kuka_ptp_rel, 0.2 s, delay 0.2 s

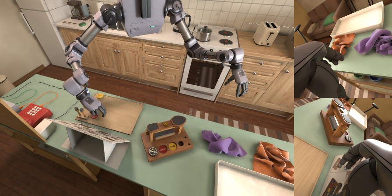R joints -6 55 105 76 -62 -38, 436 -433 200, 0 0 -100, 70 71 0, 64, tips 15 7 125, 24 86 126, 5 86 125, -11 40 66, -27 38 60. L joints 24 25 91 24 -78 0, 593 425 256, 0 0 -100, -100 0 0, 96, tips 15 12 123, 26 -105 124, 5 -106 125, -16 -106 122, -40 -102 103. Torso joints 757. Base. Camera 1054 -323 892, -66 22 -72, 33 94 -1

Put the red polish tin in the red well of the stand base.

R: PTP_REL {A1 -0.19, A2 0.15, A3 0.07, A4 0.10, A5 0.15, A6 0.02}
L: PTP_REL {A1 -0.14, A2 0.02, A3 0.13, A4 0.02, A5 -0.01, A6 0.06}
SET_base({forward -28.1, left -11.9, turn_left -2.51})
